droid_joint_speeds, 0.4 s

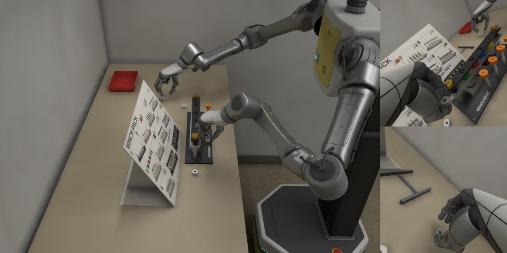R joints 37 45 -47 90 31 -47 37, 744 -264 58, 14 3 -99, 95 27 14, 31, tips 15 29 134, 25 75 135, 6 76 135, -11 43 70. L joints 26 58 -46 133 28 -64 50, 548 192 143, 9 -8 -99, -90 41 -12, 12, tips 16 -37 133, 25 -64 135, 6 -65 134, -11 -47 60. Torso joints 774. Base. Camera 582 1278 988, 3 -80 -59, -100 -3 0

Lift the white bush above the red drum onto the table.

[-0.01, -0.10, 0.09, 0.68, -0.39, -1.08, 0.82, 0.66, 0.001, -0.010, 0.001, 0.001, 0.004, 0.001, 0.001, 0.003, 0.001, 0.000, 0.000, 0.000, -0.42, 0.09, -0.01, -0.33, -0.10, 0.72, -0.38, 1.00, 0.000, 0.000, 0.000, 0.001, -0.003, 0.001, 0.001, 0.000, 0.003, 0.000, 0.000, 0.000, 0.001, 0.000, 0.000, 0.000]
